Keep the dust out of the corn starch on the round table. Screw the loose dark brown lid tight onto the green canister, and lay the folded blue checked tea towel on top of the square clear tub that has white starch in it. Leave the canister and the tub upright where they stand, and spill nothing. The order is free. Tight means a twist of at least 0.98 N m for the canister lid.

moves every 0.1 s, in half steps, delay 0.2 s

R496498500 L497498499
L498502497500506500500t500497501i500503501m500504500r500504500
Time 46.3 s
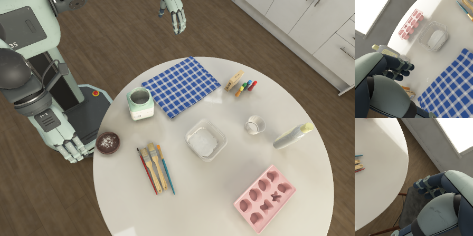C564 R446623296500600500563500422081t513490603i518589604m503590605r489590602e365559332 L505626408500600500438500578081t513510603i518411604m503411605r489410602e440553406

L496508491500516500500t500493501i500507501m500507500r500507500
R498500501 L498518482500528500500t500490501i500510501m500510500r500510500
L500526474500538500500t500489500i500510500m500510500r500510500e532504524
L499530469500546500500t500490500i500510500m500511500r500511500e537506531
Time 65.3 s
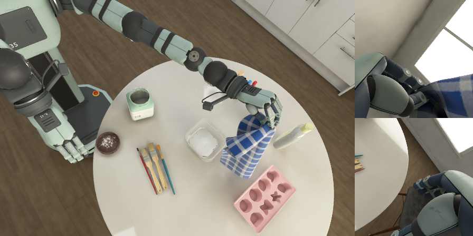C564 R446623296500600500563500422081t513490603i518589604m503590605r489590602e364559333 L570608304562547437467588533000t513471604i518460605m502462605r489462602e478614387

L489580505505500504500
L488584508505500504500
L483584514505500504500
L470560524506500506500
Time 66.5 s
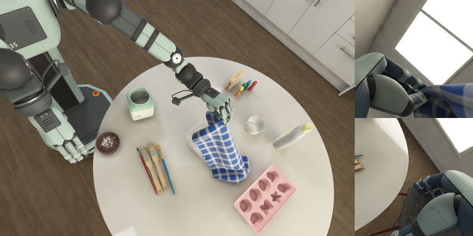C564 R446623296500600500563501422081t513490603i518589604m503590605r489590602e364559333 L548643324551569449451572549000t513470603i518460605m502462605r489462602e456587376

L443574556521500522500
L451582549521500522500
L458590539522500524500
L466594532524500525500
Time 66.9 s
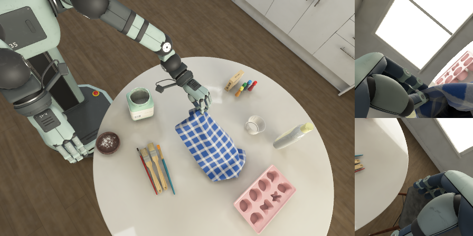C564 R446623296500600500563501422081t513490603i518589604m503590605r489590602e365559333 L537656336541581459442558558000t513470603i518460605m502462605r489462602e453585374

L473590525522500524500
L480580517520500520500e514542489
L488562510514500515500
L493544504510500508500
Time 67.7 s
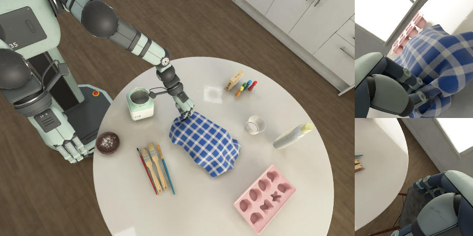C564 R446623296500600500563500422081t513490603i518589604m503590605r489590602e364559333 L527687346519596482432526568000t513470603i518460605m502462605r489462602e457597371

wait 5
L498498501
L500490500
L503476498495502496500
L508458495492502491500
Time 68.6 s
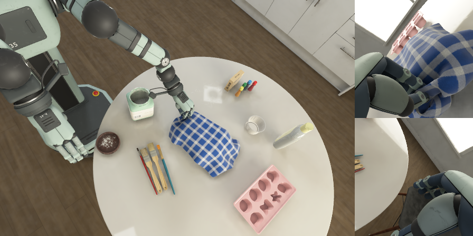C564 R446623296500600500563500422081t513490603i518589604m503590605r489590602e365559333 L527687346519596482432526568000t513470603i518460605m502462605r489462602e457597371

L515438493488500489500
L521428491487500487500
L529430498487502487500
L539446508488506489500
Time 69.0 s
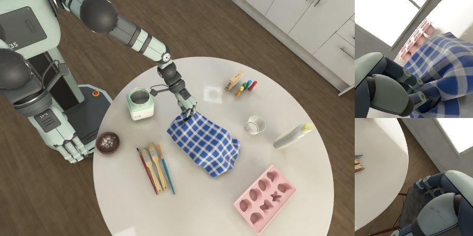C564 R446623296500600500563501422081t513490603i518589604m503590605r489590602e364559333 L530679344524594476434534567000t513470603i518460605m502462605r489462602e456593372

L550472522494514494500
L549502532500516500500
L533530533507510507500
L512546526511506510500
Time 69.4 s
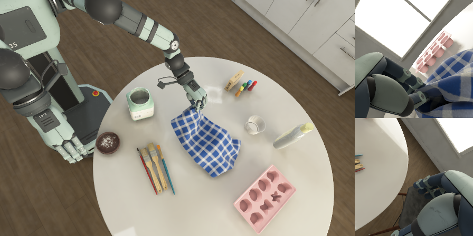C564 R446623296500600500563500422081t513490603i518589604m503590605r489590602e364559333 L540668346528590467441543568000t513470603i518460605m502462605r489462602e465593380

L495554518513502508500e515540497
L484554513513500508500e505536490
L480546506511498510500
L477536501507496507500
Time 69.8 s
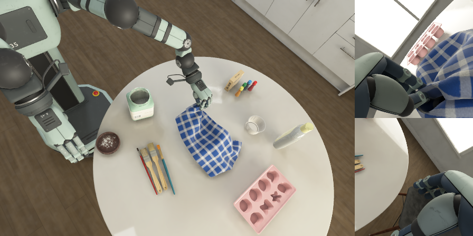C564 R446623296500600500563500422081t513490603i518589604m503590605r489590602e364559333 L542679352521594474441533574000t513470603i518460605m502462605r489462602e469600380

L475526497506494506500
L479516497
L489506498503498501500
hold
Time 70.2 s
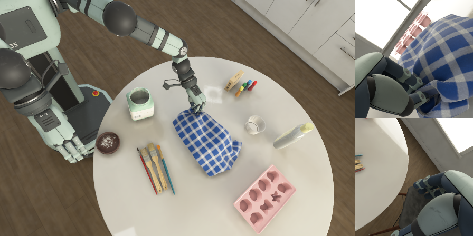C564 R446623296500600500563500422081t513490603i518589604m503590605r489590602e364559333 L538687352517596480437526573000t513470603i518460605m502462605r489462602e467601378

hold
L497498499
hold
L498496501
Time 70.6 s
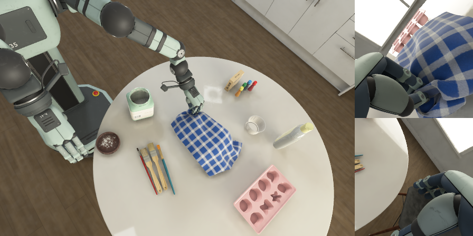C564 R446623296500600500563500422081t513490603i518589604m503590605r489590602e365559333 L537687352517597480437526573000t513470603i518460605m502462605r489462602e467601377

L505486504
L512480507
L513490513
L511506517
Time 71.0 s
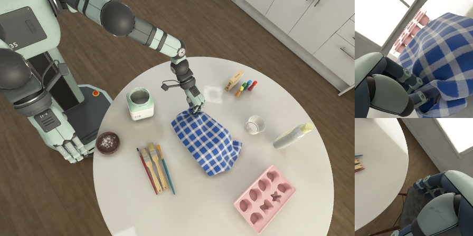C564 R446623296500600500563501422081t513490603i518589604m503590605r489590602e365559333 L539685352517597481437526573000t513470603i518460605m502462605r489462602e467600378

L503514508
L494516499
L492510495
hold
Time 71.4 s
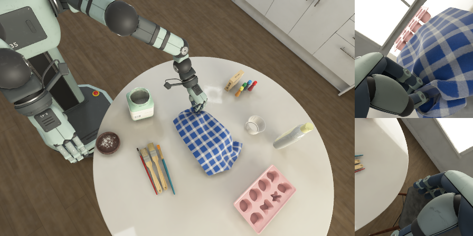C564 R446623296500600500563500422081t513490603i518589604m503590605r489590602e364559333 L540687354516597480437526573000t513470603i518460605m502462605r489462602e469602380

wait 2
Lt503476489
Lt503478491i498511494m502507496
Lt501499501i500486503m500491502r499492503
Lt499531502i502461501m498464503r496471505
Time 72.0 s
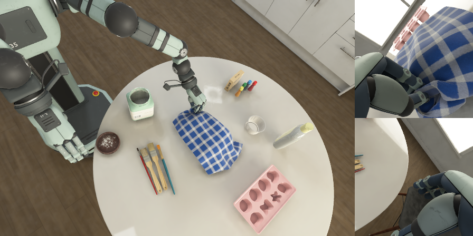C564 R446623296500600500563500422081t513490603i518589604m503590605r489590602e364559333 L540688354517597480437526573000t513470603i518459605m502462605r489462602e469603379

Lt498553493i501439488m499439493r496447497
Lt500552487i499448484m500443486r501443487
Lt500534484i498471486m503463483r503460484
Lt501516489r504481489
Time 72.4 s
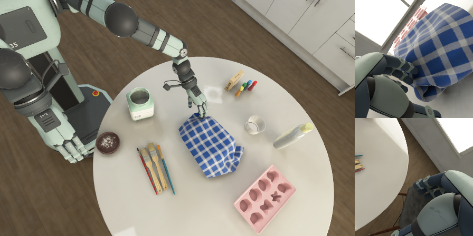C564 R446623296500600500563501422081t513490603i518589604m503590605r489590602e365559333 L540688354516597481437525573081t512515601i518402599m501405602r486412602e469603379

Li500495496r502493495
Lt500503497r501495496
Lm500499499
Li500499499
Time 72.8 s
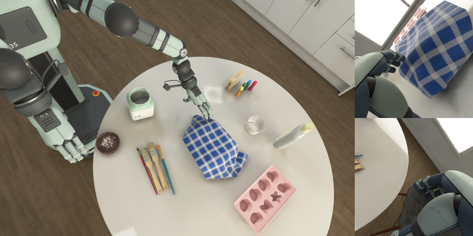C564 R446623296500600500563500422081t513490603i518589604m503590605r489590602e364559333 L540688354517597481437526573081t513530590i517391591m503390591r490392590e469603379

Lr500499499
L497498502
hold
Le511492514
Le524474537
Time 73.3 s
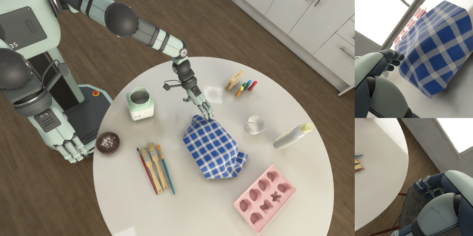C564 R446623296500600500563500422081t513490603i518589604m503590605r489590602e364559333 L540688354516597481437526573081t513531589i518390590m503389591r490389588e469603379

Le531468551
Le531472556
L497498499e531478559
Le531484563
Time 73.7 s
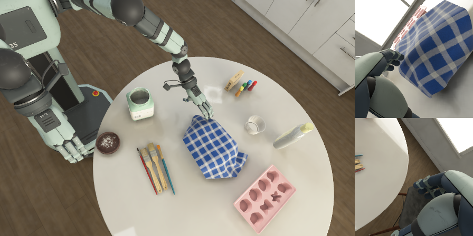C564 R446623296500600500563500422081t513490603i518589604m503590605r489590602e364559333 L540688354517597480437526573081t513531589i518390590m503389591r490389588e475596389

L496498500e530490564
L496498500e528498565
Le527504564
Le525510565
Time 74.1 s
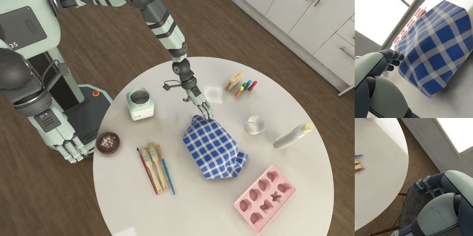C564 R446623296500600500563501422081t513490603i518589604m503590605r489590602e364559332 L540688354517597481437526573081t513531589i518390590m503389591r490389588e480593400

Rt500501500i500499500m500499500r500499500 L497496499e521514562
R493504500506504498500t500504501i500496501m500496500r500496500 L494482499501500502500e511504543
R488508500515510497500t500507501i500493501m500492500r500492500 L493462500502500503500
R480514499524518496500t500509501i500491501m500490500r500490500 L491436497505500504500
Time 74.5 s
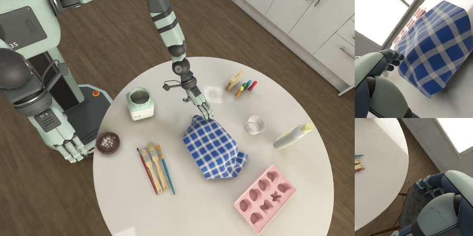C564 R446623296500600501563501422081t513491604i518588605m503589605r489589602e364559332 L540688354517597481437526573081t513531589i518390590m503389591r490389588e485595414

R473518499533526495500t500511500i500490500m500489500r500490500 L487414494506500506500
R471524502539530494500t500511500i500490500m500489500r500490500 L482402495507500507500
R472526504541530493500t500503500i500499500m500499500r500495500 L476400492510500508500
R471528502542532494500t500512500i500493500m500496500r500495500 L457412485509504506500
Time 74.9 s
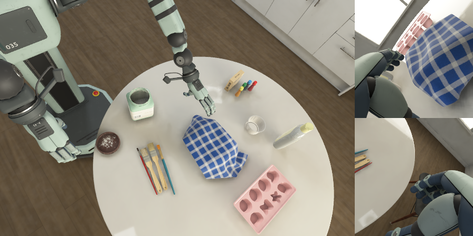C564 R442628297506597525547519414058t513504605i518575605m503575605r490575602e361562325 L537670353512598485436520574081t513531589i518390590m503389591r490389588e480582419

R469528501543532493500t500503500i500498500r500499500 L431430478508508505500
R471526502543532493500t500502500i500497500m500496500r500498500 L413458473508512505500
R469528503542532494500 L403482468505514504500
R469528503542530494500i500499500m500499500 L400498467504514502500
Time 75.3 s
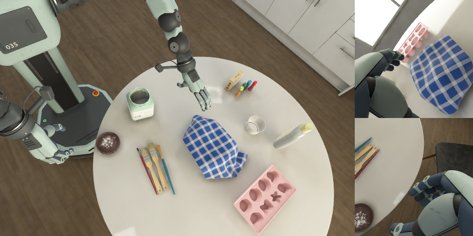C564 R436634298520584551528545415049t513510605i518571606m503571605r490572602e354567314 L524656349508599490440512579081t513531589i518390590m503389591r490389588e470569418

R469530503543530493500r500499500 L399502465504514502500
R469528503543532493500 L399500465504514502500
R470528505542532494500 L398500468504514502500
R469530508541530493500 L398500468504514502500
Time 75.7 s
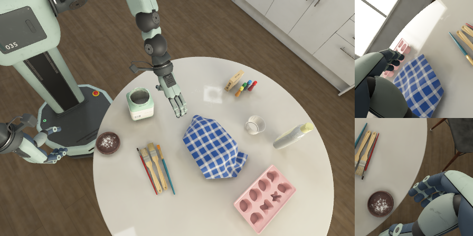C564 R432639299535566567514567427049t513509605i518570606m503570605r490571602e346573306 L505656342505600492447509584081t513531589i518390590m503389591r490389588e464564415

R469530508541530493500 L400500467504514502500
R471530507542532494500 L400502467504514502500e469490467
R471528507542532494500 L400502467504514502500
R470528510542532494500 L403502468504514502500
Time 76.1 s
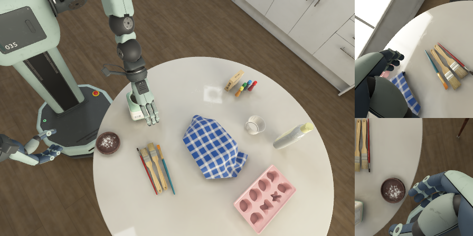C564 R426644301555541573503586449049t513509605i518570606m503570605r490570602e334585297 L483656335503600495456506590081t513531589i518390590m503389591r490389588e456560409

R472530511542530494500 L401502469504514502500
R473528510541530493500 L404512469504514502500
R473526510536528493500 L411530472504514502500
R479520509530522495500 L435558480502510503500
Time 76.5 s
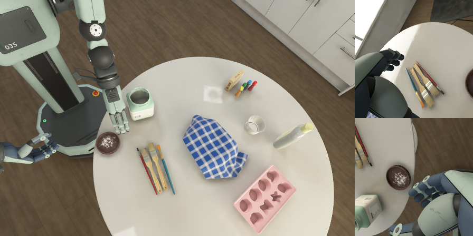C564 R421650302573516566498598479049t513509605i518570606m503570605r490570602e321598293 L461657328502600498466502594081t513531589i518390590m503389591r490389588e447558402

R488514508522516498500 L465584490
R496508505512508500500 L488594496
L498594501
L499574503500502500500
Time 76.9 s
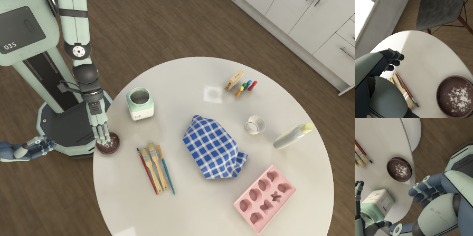C564 R417654303583500555500600500049t513509605i518570606m503570605r490570602e311607293 L448675324500600500471500596081t513531589i518390590m503389591r490389588e444566385

L500548504
L500524504
R499498506 L499508503
hold
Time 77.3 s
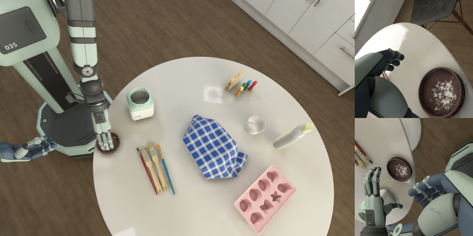C564 R417654303583500555500600500049t513509605i518570606m503570605r490570602e311607293 L448686324500600500472500596081t513531589i518390590m503389591r490389588e447574379

hold
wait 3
R500498504 L503498505
hold
hold
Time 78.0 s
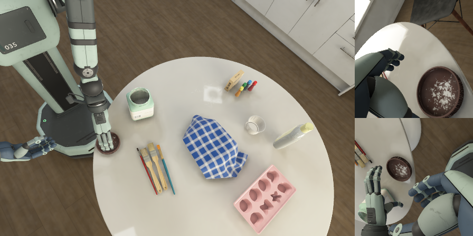C564 R417654303583500556500600500049t513509605i518570606m503570605r490570602e311607293 L448687324500600500472500596081t513531589i518390590m503389591r490389588e447575378

hold
L501510494t500499501i500502501m500502501r500501501
L503524486t500496504i500505504m500505504r500504504
L505536482t500493506i500508506m500508506r500508506
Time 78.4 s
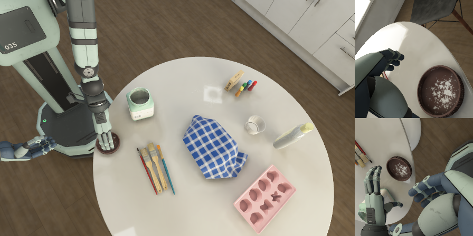C564 R417654303583500556500600500049t513509605i518570606m503570605r490570602e311607293 L449687324500600500472500596081t513531589i518390590m503389591r490389588e448576378

L504542481t500491507i500505504m500505504r500505504
L503544486i500504504m500505504r500506504
L501538494t500501500i500504503m500504503r500504503
L500532500t500502499
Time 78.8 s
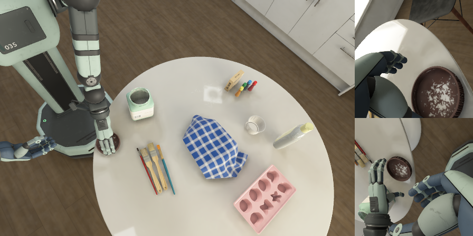C564 R417654303583500556500600500049t513509605i518570606m503570605r490570602e311607293 L449695319500600500472500596081t513523596i517397595m503396596r490396593e449584372

L499526503t500499500
L501514502t500497502
Lt500497501i500503502m500502501
Lt500500501i501500500m500501500
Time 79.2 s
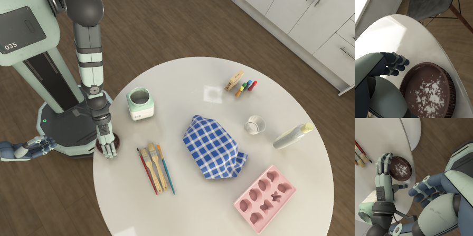C564 R417654303583500556500600500049t513509605i518570606m503570605r490570602e311607293 L449702319500600500472500596081t513522596i517401598m503400599r490399596e450589370

Lt500500501i500499500
L499498503t500499500i500501501m500501501r500502501
Lt500495502i500506504m500504504r500505503
Lt500493504i500509505m500508505r500508505
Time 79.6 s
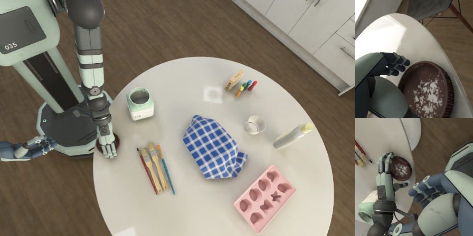C564 R417654303583500556500600500049t513509605i518570606m503570605r490570602e311607293 L450702319500600500472500596081t513521598i518401598m503401599r490400596e450589370

Lt500490505i500511505m500510504r500510505
R500498504 Lt500492504i500511504m500511503r500511503
Li500508502m500511501r500511501
Lt500495502i500499500m500498500r500503500
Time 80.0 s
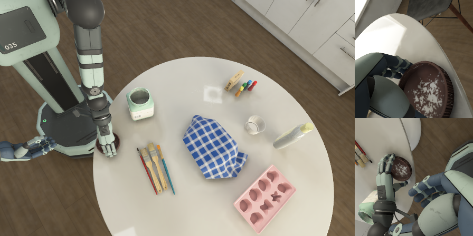C564 R417654303583500556500600500049t513509605i518570606m503570605r490570602e311607293 L449702319500600500472500596081t513513602i518411604m504410604r490409601e450589370

Lt500486504i500501500m500497500
Lt500479505i500505501m500499500r500498500
Li499509502m500504500r500501501
Li499511503m500507501r500506501
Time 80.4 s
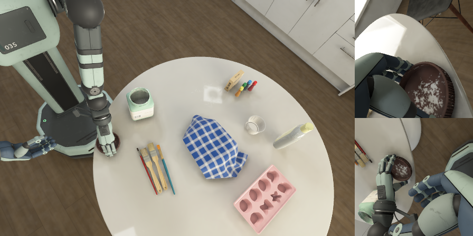C564 R417654304583500556500600500049t513509605i518570606m503570605r490570602e311607293 L449702319500600500472500596081t513513602i518411604m503410605r490414602e450589370

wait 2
Lm501505501r500504501
hold
L499498503
L499484503
L499464503
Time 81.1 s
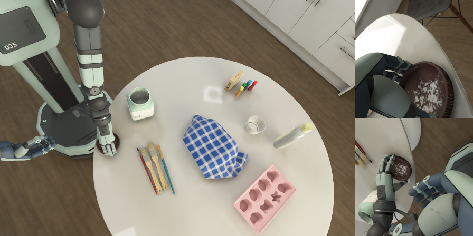C564 R417654304583500556500600500049t513509605i518570606m503570605r490570602e311607293 L449702319500600500472500596081t513511603i518411604m503410605r489414602e450589370

L501438502
R502498503 L502420503499498498500
R513502513 L505410511499496498500
R531508525 L510406520500492500500
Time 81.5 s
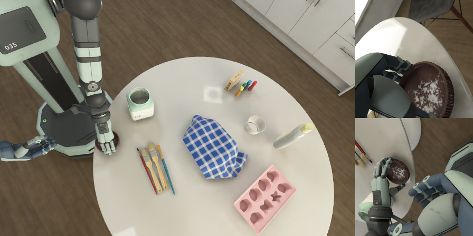C564 R417654304583500556500600500049t513509605i518570606m503570605r490570602e311607293 L450692319500600500472500596081t513511603i518412604m503410605r489415602e447579375

R554514539 L518408529501482502500t498483504r501504501
R569518548 L527414538500472500500
R574520552 L527420542500470500500
R570518550499500498500 L525430539500472500500
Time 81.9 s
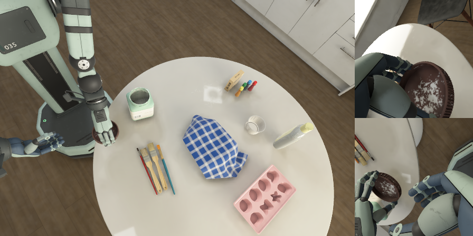C564 R426656309583500556500600500049t513509605i518570606m503570605r490570602e322607290 L453673323500600500462500592081t512512603i518412604m503411605r490415602e443564388

R554514539 L520448530500478500500
R535510528 L512466523500486500500
R516504514 L505482511t501482504i499509503
L500494504
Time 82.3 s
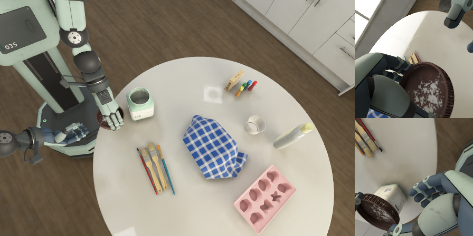C564 R439660318583500556500600500049t513509605i518570606m503570605r490570602e335609289 L458659330500600500445500584081t512512603i518412604m504411605r490414602e439556397

R499498503
hold
R499498503
hold
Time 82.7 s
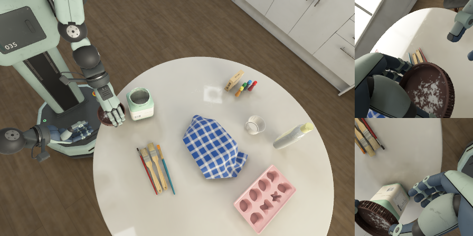C564 R441661319583500556500600500049t513509605i518570606m503570605r490570602e336609289 L458658331500600500444500583081t513512603i518411604m503411605r490415602e438556398

hold
R497498499 L498500501
hold
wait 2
R512500511t500501500i500499500m500498500r500498500
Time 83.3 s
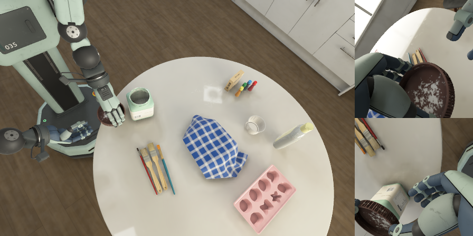C564 R440660319583500556500600500049t513509605i518570606m503570605r490570602e335609289 L458658331500600500444500583081t513512603i518411604m503411605r490415602e438556398

R527502523t500504500i500496500m500495500r500495500e528510499
R540502532i500496500m500495500r500495500
R547502536t500504500i500495500m500495500r500495500
R552502540t500504500i500495500m500495500r500495500
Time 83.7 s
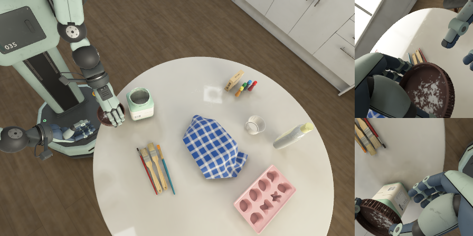C564 R444661322583500556500600500044t513511605i518568606m503567605r490567602e341610289 L458658331500600500444500583081t513512603i518411604m503411605r490415602e438556398

R549502540t500504500i500494500m500495500r500495500
R540500532t500504500i500494500m500495500r500495500
R527500520t500505500i500494500m500495500r500495500
R512500511t500505500i500494500m500495500r500495500
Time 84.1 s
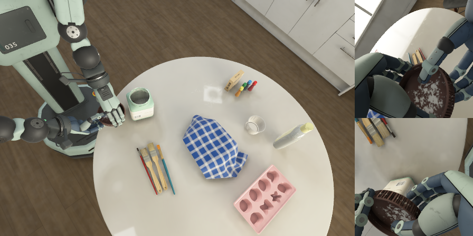C564 R454661329583500556500600500034t513515605i518562606m503562605r490562602e350610291 L458658331500600500444500583081t513512603i518411604m503411605r490415602e438556398

R503498505t500505500i500494500m500495500r500495500
Rt500506500i500493500m500495500r500495500
Rt500506500i500493500m500495500r500495500
Rt500505500i500493500m500495500r500495500
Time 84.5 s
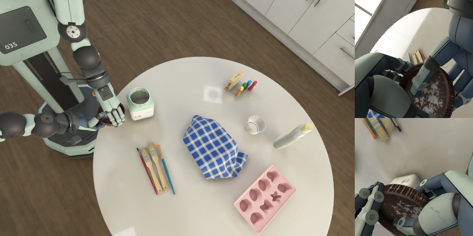C564 R458662331583500556500600500022t513520605i517555606m504555605r490555602e355610292 L458658331500600500444500583081t513512603i518411604m503411605r490415602e438556398

Rt500506500i500493500m500494500r500494500
Rt499506500i500493500m500494500r500494500
Rt499506500i500495499m500494500r500494500
Rt500506499m500495499r500495500 Lt499483503m500504500
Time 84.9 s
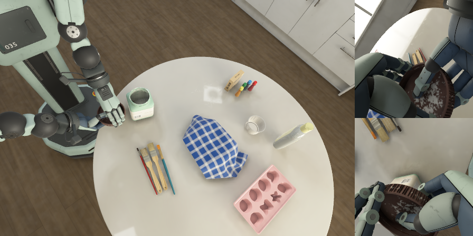C564 R458661331583500556500600500008t513527605i518546606m504549606r490549602e355610292 L458658331500600500444500583081t513512603i518411604m503411605r490415602e438556398

Ri500496499m500499499r500495500
Rt501511496i499493497m500499498r500494499
Rt502517493i499490496m500497498r500496498
Rt502518492i499490495r501496498
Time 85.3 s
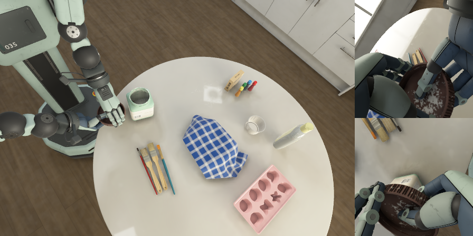C564 R458661331583500556500600500000t513531605i518543606m503544605r489543603e355610292 L458658331500600500444500583081t512512603i518411604m503411605r490415602e438556398

Rt502518493i499489496m500496499r501495498
Rr501496498
hold
Rr501495498 Lt500487503i499507502m501503500r500503500
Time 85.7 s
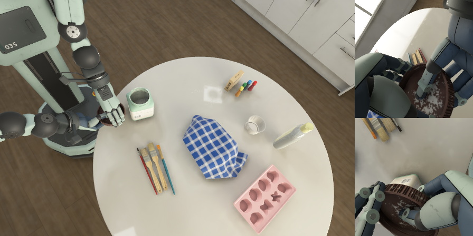C564 R458661331583500556500600500000t513532605i518542605m503543605r489542603e355610292 L458658331500600500444500583081t512512603i518411604m503411605r490415602e438556398

Lt500496501i500502501m500501500r500501500
Lt500501500i500499500m500499500r500499500
hold
Li500499500m500499500r500499500
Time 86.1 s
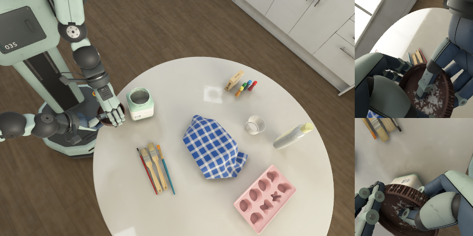C564 R458661331583500556500600500000t512531605i518542605m503542605r489542603e355610292 L458658331500600500444500583081t512513602i518411604m503410605r490414602e438556398

Lt500499500i500499500m500499500r500499500
Lt500502499i500497498m500497498r500497500
Lt500506497i500492495m500494497r500492498
Lt500508496i500491494m500492495r500490496
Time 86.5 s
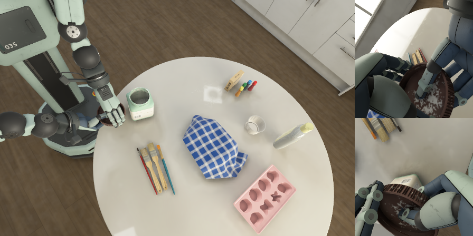C564 R458662331583500556500600500000t513531605i518542605m503542605r489541603e355610292 L458658331500600500444500583081t512514602i518409604m503409605r490413602e438556398

Lt500507495i500490493m500490494r500490494
Li500494496m500494496
Li500498498r500495496
Li500501501r500497498
